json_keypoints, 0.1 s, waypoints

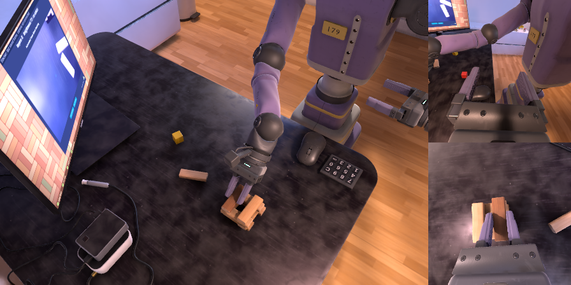R 567 -1 804, 72 2 -69, 2 -100 0, 23. L 241 160 967, -12 -99 -7, -99 12 -1, 68. Camera 861 208 1459, -46 -42 -78, -62 78 -5
{"right": {"points": [480.9, -2.5, 887.5, 566.9, 20.6, 804.3, 568.0, -21.9, 804.5]}, "left": {"points": [255.8, 278.4, 975.4, 197.7, 164.9, 967.0, 285.1, 154.2, 967.5]}}

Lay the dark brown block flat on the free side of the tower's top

{"right": {"points": [481.0, -2.5, 877.6, 567.2, 9.3, 794.4, 567.7, -10.7, 794.4]}, "left": {"points": [255.6, 277.6, 975.0, 197.5, 164.1, 966.4, 284.8, 153.5, 966.9]}}
